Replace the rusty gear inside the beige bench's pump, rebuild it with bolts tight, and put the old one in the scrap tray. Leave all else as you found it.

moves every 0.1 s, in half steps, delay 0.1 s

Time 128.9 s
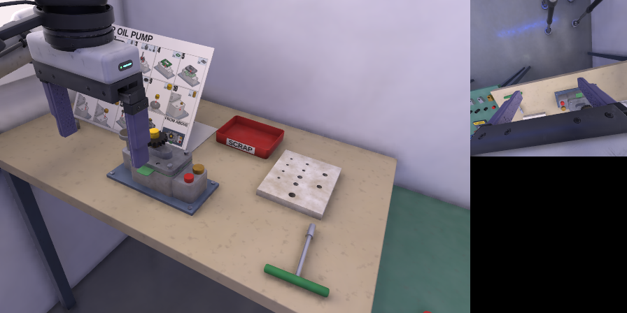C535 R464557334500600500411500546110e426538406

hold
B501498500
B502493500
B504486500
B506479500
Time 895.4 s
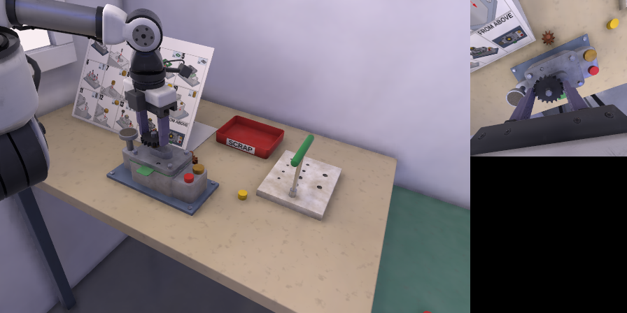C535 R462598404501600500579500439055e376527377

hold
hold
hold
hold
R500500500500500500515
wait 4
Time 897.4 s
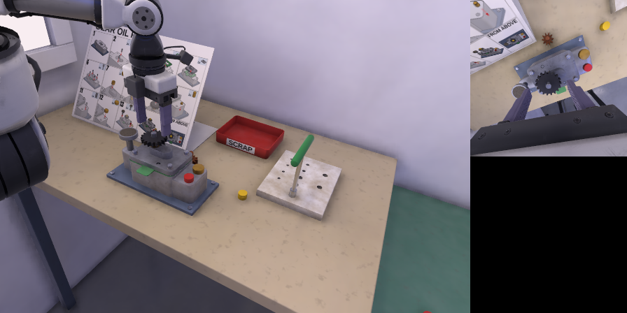C535 R462591404500600499579499439070e377523376

R568500484500492500500
R583508482500492500494
R591512479500492500500
R592512478500490500494
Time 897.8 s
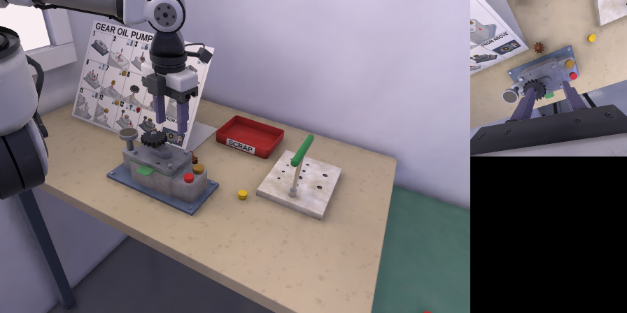C535 R475589401499600500581500442053e387520384

R592512478500490500500
R591516479500492500495
R585526482499492498500
R581536483501492497495
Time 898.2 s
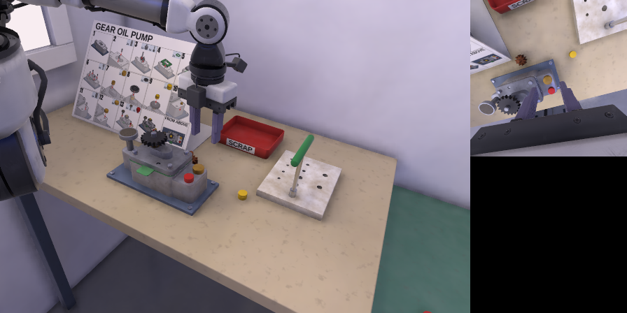C535 R493592397499600500585501447042e405519394

R575544484502492499500
R570550484500494500500
R556562488500494500500
R541570494e546544521
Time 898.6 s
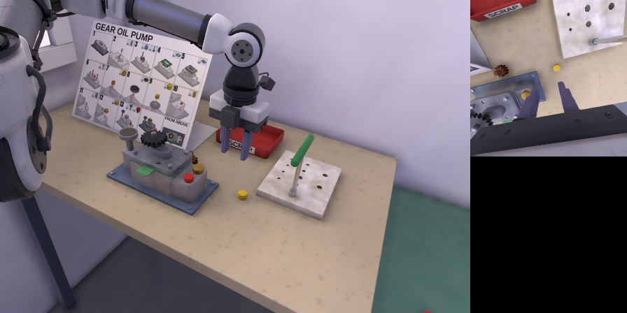C535 R509600393499600499588500452037e422522401

R518574498
R500574500499500498503
R494566501
R497556499
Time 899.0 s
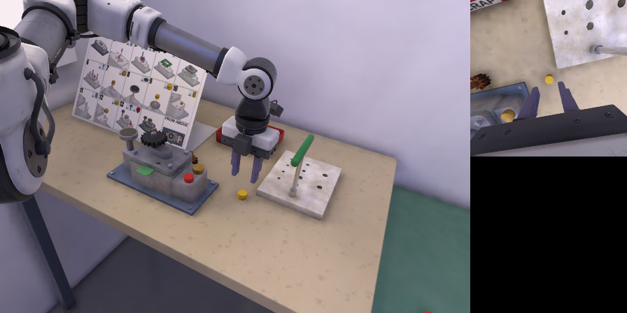C535 R514615393499600499589500454037e428531404

R500544500502500499495
R501536502
R503522501
R502514499500500500505
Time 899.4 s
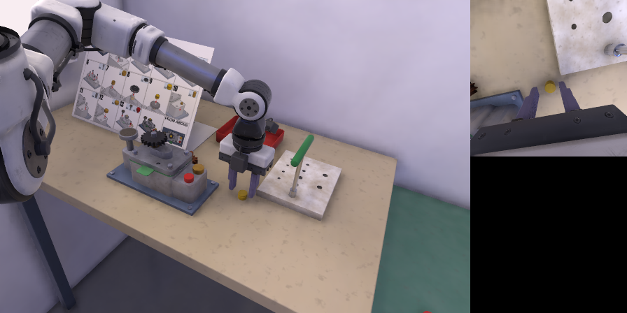C535 R514625393500600500589500454040e429536405

hold
R500502500
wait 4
R501502497500500500496
R501504494500500500492
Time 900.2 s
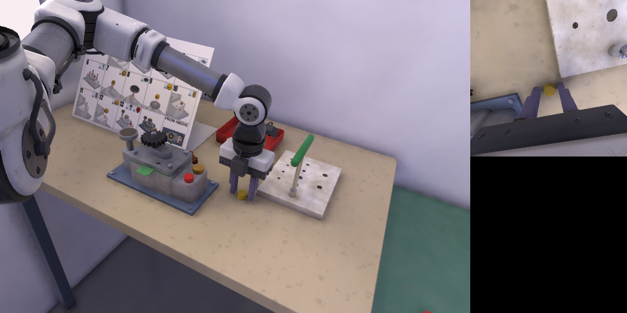C535 R514627393500600500589500454035e430537405

hold
hold
hold
R500500500500500500473
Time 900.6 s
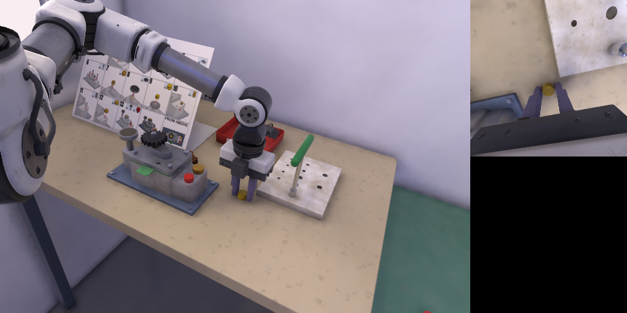C535 R514627392500600500589500454027e430537405

hold
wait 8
R500496500
R500490500
R500480500
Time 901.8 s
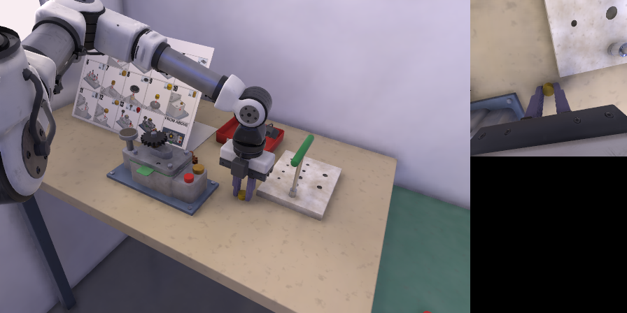C535 R514627392500600500589500454021e430537405

R500474500
R500464500
R500456500
R499448498
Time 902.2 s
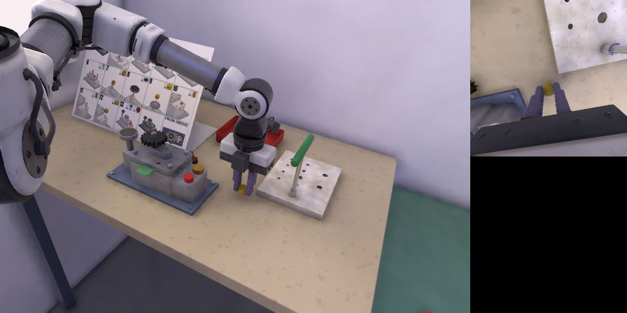C535 R514622392500600500589500454021e429534405

R495442496
R484436501
R469434507500498500500
R454434512
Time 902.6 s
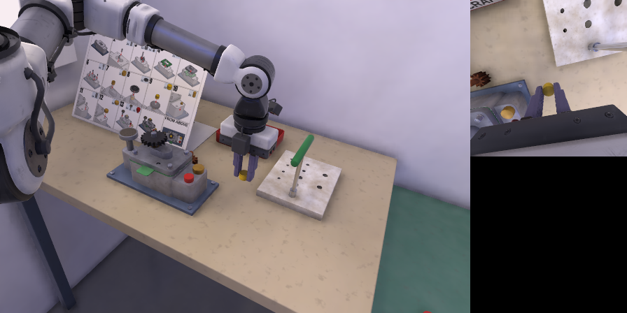C535 R513612391500600500589500454021e426528403

R446436515
R441438515
R441444515
R434454515
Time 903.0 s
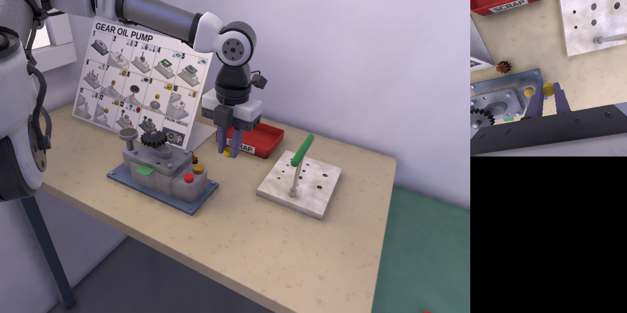C535 R502597394500600500589500454021e414520398

R425466516
R417478518
R416486520
R418494520
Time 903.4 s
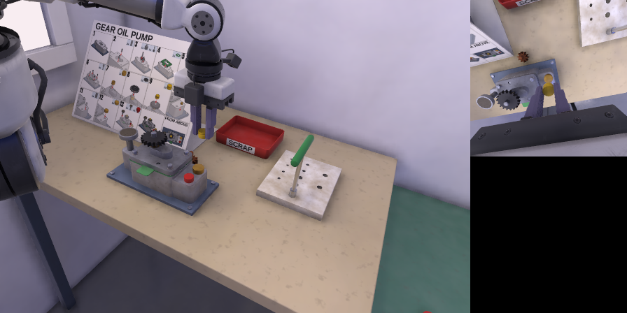C535 R487589398500600500589500454021e398517390

R420500519e429514454
R426502518
R434500515
R446500512
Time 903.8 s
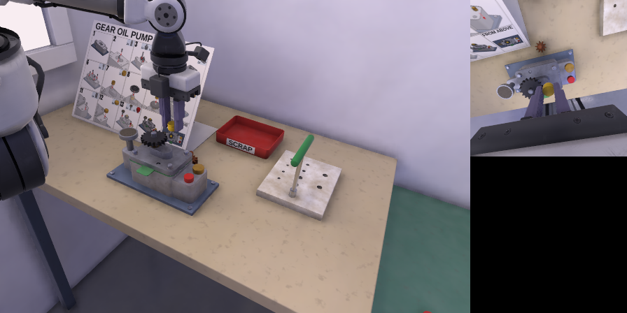C535 R471589401500600500589500454021e384519381

R460506508
R477514505
R489520502
R497518499
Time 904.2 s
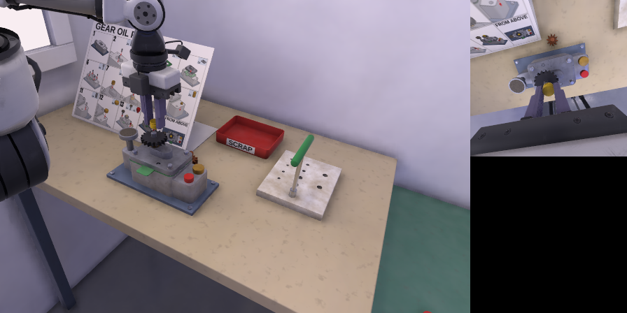C535 R463590403500600500589500454021e377521375

R500512500
hold
hold
R500500500
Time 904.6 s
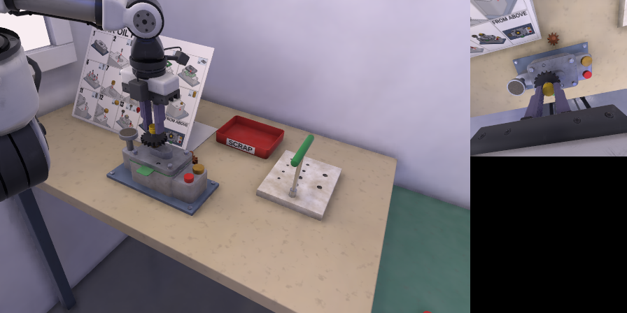C535 R462592403500600500589500454021e377522375

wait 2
R498500501
hold
R499502503
R499502503
R498502501
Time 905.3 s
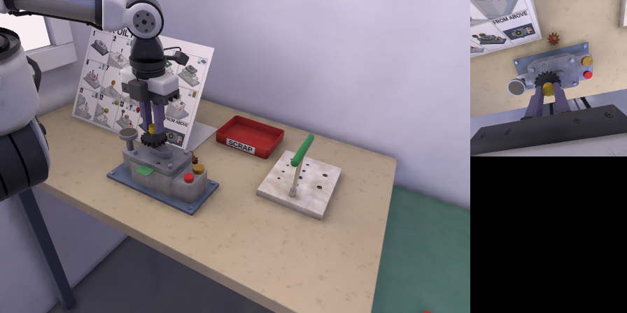C535 R462593404500600500589500455021e377522375

R500502500
R502504499
R500504500
R500504500
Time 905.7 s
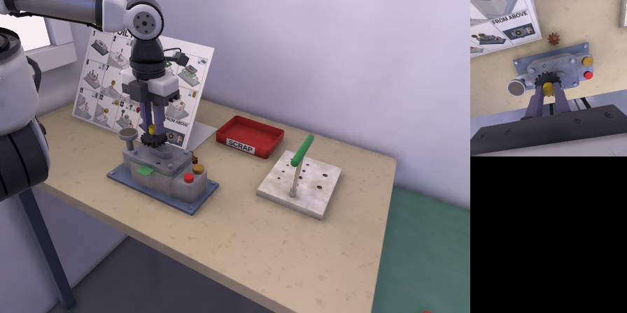C535 R462593404500600500589500455021e377522375

R500504500
R500506500
R500506500
R500506500
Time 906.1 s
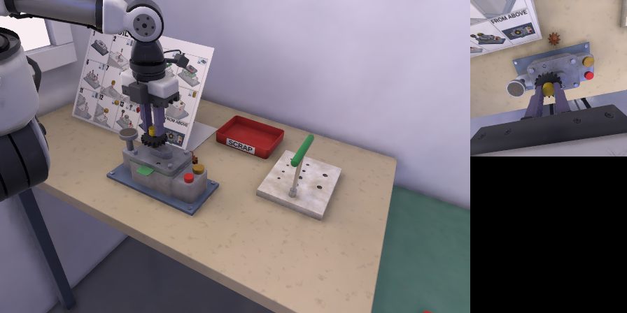C535 R462594404500600500589500454021e377522376

R500506500
R498506501
R498504501
R498504501
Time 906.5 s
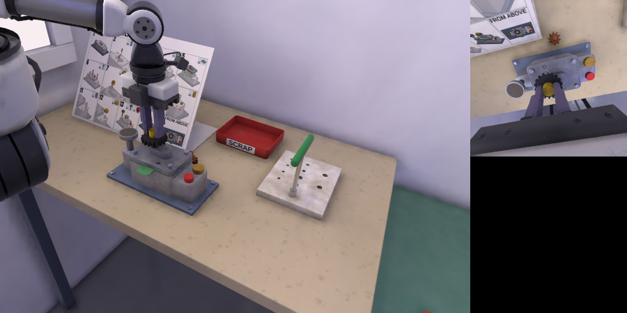C535 R462595404500600500589500454021e377523376

R501506502
hold
hold
R500500500
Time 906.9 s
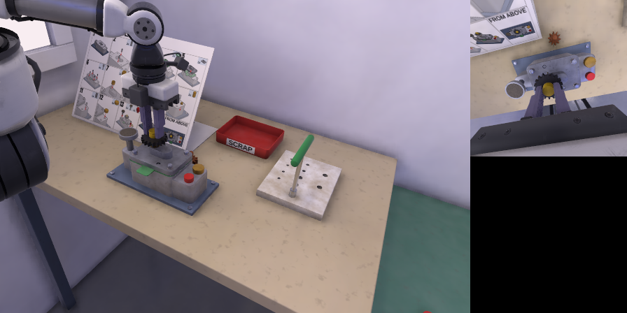C535 R462595404500600499589500454021e377523376

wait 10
R500498500
hold
hold
hold
hold
hold
hold
R500498500500502500515
R500498500500502500513
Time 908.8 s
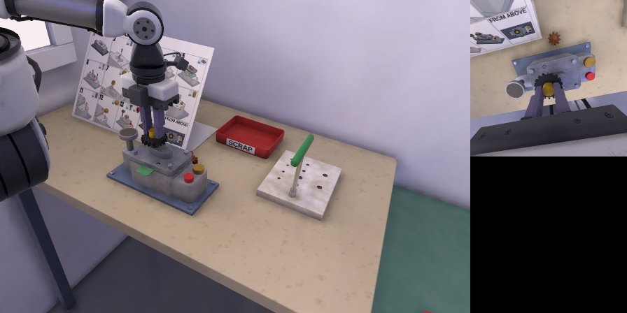C535 R462595404500600500589500454021e377523376

hold
hold
hold
hold
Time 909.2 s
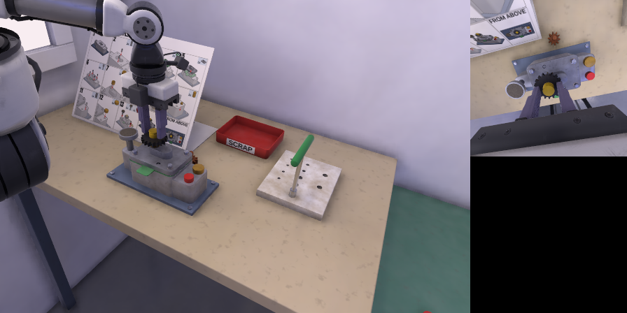C535 R462595404500600500589500454034e377523376

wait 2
R500496500
R500490500
R500480500
R501472502
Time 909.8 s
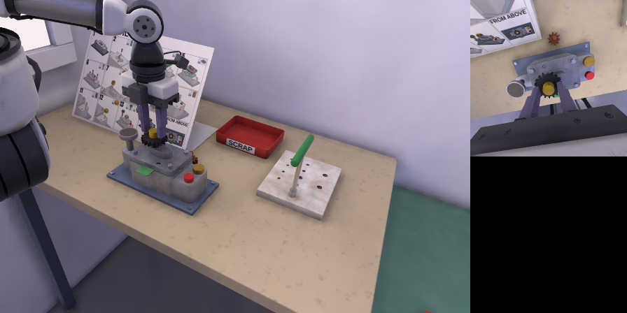C535 R462594404500600500589500454034e377523376

R503464505502500499500
R510464508502500499503
R522474517500506500500
R539488528500512500496
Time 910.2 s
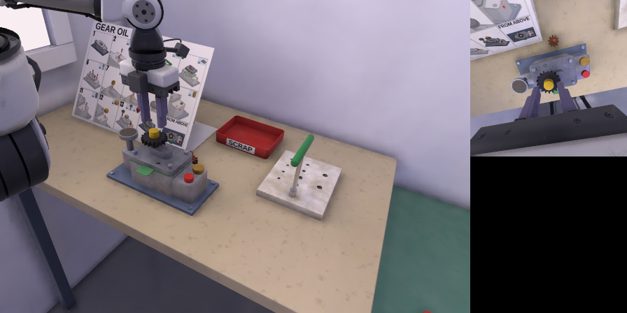C535 R463588404500600501589500454034e378520375

R550502539500518500500
R555512546500520500494
R556518548500520500500
R552524545500518500500
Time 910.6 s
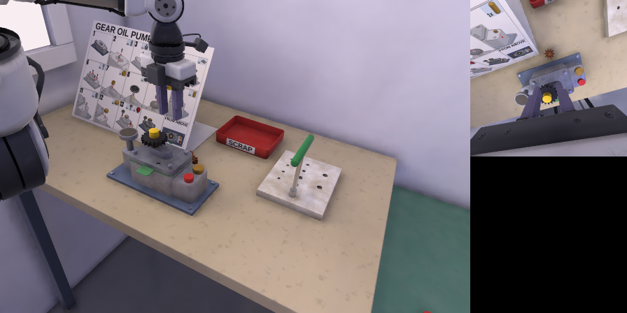C535 R470587410500600500584500446030e386521383

R538538535502512499500
R521552522502506499500
R511564510
R507572503
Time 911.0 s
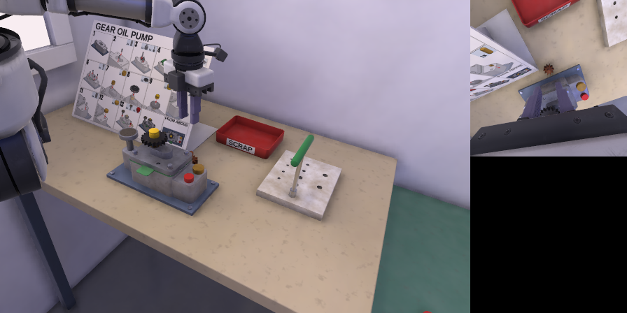C535 R480595419500600500578500437028e394525391

R503576498
R502572499
R501564497
R500556500
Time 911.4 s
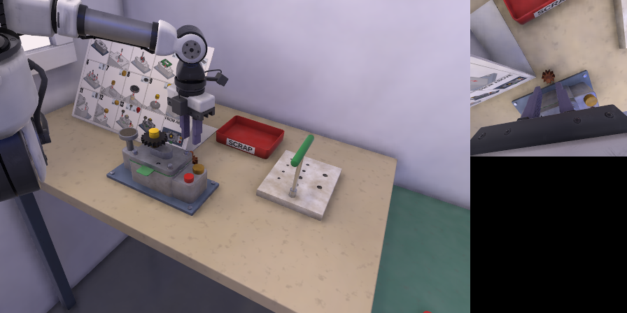C535 R481609419500600500577500437028e396532393

R500546500
R501534502
R500522500
R500512500
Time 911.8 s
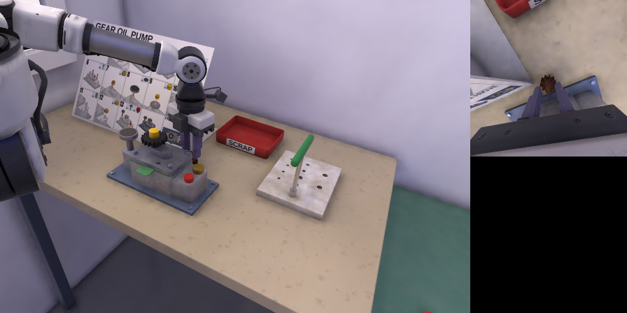C535 R481619419500600500578500437028e397537395

R500506500
hold
hold
hold
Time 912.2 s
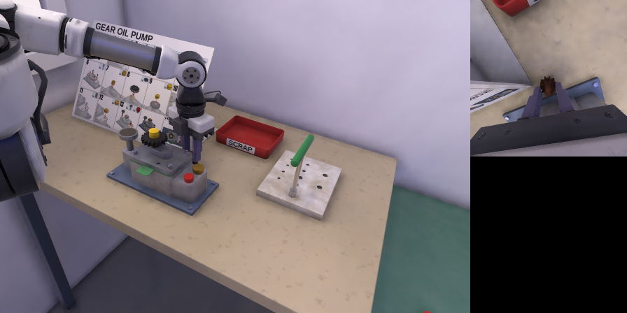C535 R481621419500600501578500437028e397538395

R498498501500500500494
hold
hold
R498500501498500501494
hold
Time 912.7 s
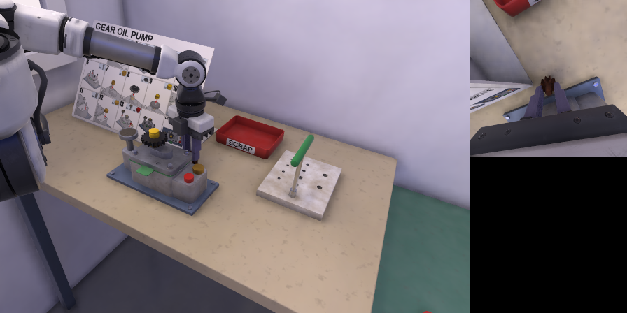C535 R481621419500600500578500437017e397538395

R500500500500500500494
hold
R500500500500500500497
hold
R500500500500500500497
R500500500500500500497
